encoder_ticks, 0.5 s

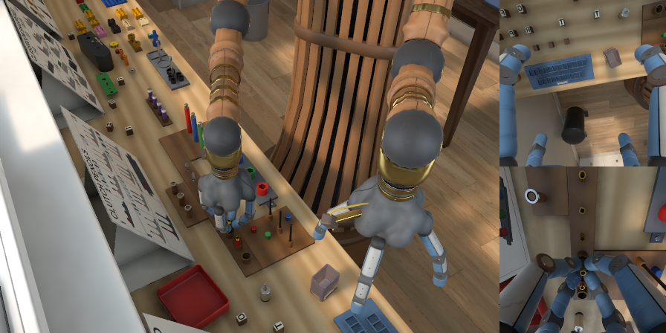R joints 0 24 -29 71 11 -92 -74, 675 -36 65, 0 0 -100, -19 98 0, 12, tips 0 -16 179, 17 0 179, 0 16 179, -15 -1 179. L joints 6 36 2 79 -2 -115 82, 766 328 281, 0 0 -100, 0 -100 0, 195, tips 0 110 179, 110 0 179, 0 -110 179, -110 0 179. Torso joints 511. Camera 1302 361 1020, -61 -33 -72, -45 89 -2
2044,2325,1721,2852,2177,1004,1207,12,0,-16,179,17,0,179,0,16,179,-15,-1,179,2113,2454,2074,2952,2030,739,2978,195,0,110,179,110,0,179,0,-110,179,-110,0,179,511

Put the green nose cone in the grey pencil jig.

2102,2257,1692,3078,2158,844,1214,0,0,-4,172,-2,0,168,0,0,168,2,0,169,2113,2454,2074,2954,2030,739,2978,195,0,110,179,110,0,179,0,-110,179,-110,0,179,511
